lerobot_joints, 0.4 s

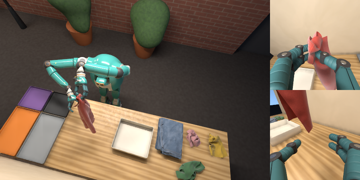R joints 85 87 -96 132 -27 -25 -152, 494 -155 1061, 75 61 -26, 63 -78 0, 66, tips 0 -42 146, 12 41 147, -12 41 147. L joints 143 35 -76 65 -117 96 -43, 543 39 1516, 91 25 -34, 14 -94 -32, 4, tips 0 6 141, 12 -16 147, -12 -13 146. Torso joints 486. Base. Camera 925 463 2483, -48 -5 -87, -21 98 5
{"right_j1.pos": 85.4, "right_j2.pos": 87.2, "right_j3.pos": -96.2, "right_j4.pos": 131.7, "right_j5.pos": -26.8, "right_j6.pos": -24.7, "right_j7.pos": -151.7, "right_grip.pos": 52, "right_thumb_x.pos": 0.0, "right_thumb_y.pos": -42.2, "right_thumb_z.pos": 145.6, "right_index_x.pos": 11.5, "right_index_y.pos": 40.7, "right_index_z.pos": 146.7, "right_middle_x.pos": -11.5, "right_middle_y.pos": 40.7, "right_middle_z.pos": 146.7, "left_j1.pos": 143.4, "left_j2.pos": 35.4, "left_j3.pos": -75.7, "left_j4.pos": 65.5, "left_j5.pos": -117.1, "left_j6.pos": 96.5, "left_j7.pos": -43.1, "left_grip.pos": 3, "left_thumb_x.pos": 0.0, "left_thumb_y.pos": 6.3, "left_thumb_z.pos": 141.3, "left_index_x.pos": 11.5, "left_index_y.pos": -15.8, "left_index_z.pos": 146.6, "left_middle_x.pos": -11.5, "left_middle_y.pos": -13.2, "left_middle_z.pos": 145.9, "t1.pos": 486.0, "forward.pos": 0.0, "left.pos": 0.0, "turn_left.pos": 0.0}

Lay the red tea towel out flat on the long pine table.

{"right_j1.pos": 85.4, "right_j2.pos": 87.2, "right_j3.pos": -96.3, "right_j4.pos": 131.7, "right_j5.pos": -26.7, "right_j6.pos": -24.7, "right_j7.pos": -151.7, "right_grip.pos": 53, "right_thumb_x.pos": 0.0, "right_thumb_y.pos": -42.3, "right_thumb_z.pos": 145.6, "right_index_x.pos": 11.5, "right_index_y.pos": 40.5, "right_index_z.pos": 146.4, "right_middle_x.pos": -11.5, "right_middle_y.pos": 40.5, "right_middle_z.pos": 146.4, "left_j1.pos": 144.8, "left_j2.pos": 34.6, "left_j3.pos": -78.1, "left_j4.pos": 64.2, "left_j5.pos": -118.0, "left_j6.pos": 102.3, "left_j7.pos": -40.3, "left_grip.pos": 0, "left_thumb_x.pos": 0.0, "left_thumb_y.pos": -9.8, "left_thumb_z.pos": 131.6, "left_index_x.pos": 11.5, "left_index_y.pos": 3.3, "left_index_z.pos": 138.2, "left_middle_x.pos": -11.5, "left_middle_y.pos": 4.6, "left_middle_z.pos": 137.5, "t1.pos": 486.0, "forward.pos": 0.1, "left.pos": 0.0, "turn_left.pos": 0.0}
